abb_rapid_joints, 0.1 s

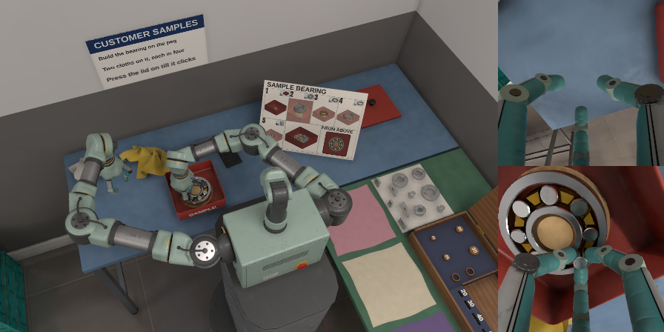R joints 92 -19 -102 69 -113 95 128, 423 206 47, 1 0 -100, -35 94 -1, 13, tips 0 -15 145, 12 7 145, -13 7 145. L joints 110 64 -105 91 -119 114 -94, 485 438 165, 0 0 -100, 12 -99 0, 45, tips 0 30 147, 27 -15 146, -26 -15 147. Torso joints 306. Base. Camera -448 269 1560, 50 -19 -84, -35 -94 1
T_ROB_R: MoveAbsJ [91.8,-19.3,-101.6,68.9,-113.3,95.0,128.5], vmax, fine, tool0;
T_ROB_R: g_MoveTo 13.2;
T_ROB_R: Set_thumb [0.0,-15.3,145.4];
T_ROB_R: Set_index [12.2,6.7,145.3];
T_ROB_R: Set_middle [-12.7,7.2,145.1];
T_ROB_L: MoveAbsJ [109.8,63.8,-104.7,91.4,-119.2,113.7,-93.9], vmax, fine, tool0;
T_ROB_L: g_MoveTo 44.6;
T_ROB_L: Set_thumb [0.0,30.2,146.9];
T_ROB_L: Set_index [26.6,-15.4,146.5];
T_ROB_L: Set_middle [-26.2,-14.6,146.7];
Set_torso [305.8];
Set_base [0.0,0.0,0.0];

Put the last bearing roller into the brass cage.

T_ROB_R: MoveAbsJ [91.7,-19.3,-101.6,68.9,-113.3,95.0,128.4], vmax, fine, tool0;
T_ROB_R: g_MoveTo 0.0;
T_ROB_R: Set_thumb [0.0,-11.8,143.9];
T_ROB_R: Set_index [8.2,4.3,143.3];
T_ROB_R: Set_middle [-8.7,4.7,143.1];
T_ROB_L: g_MoveTo 44.3;
T_ROB_L: Set_index [26.4,-15.5,146.5];
T_ROB_L: Set_middle [-26.6,-14.7,146.8];
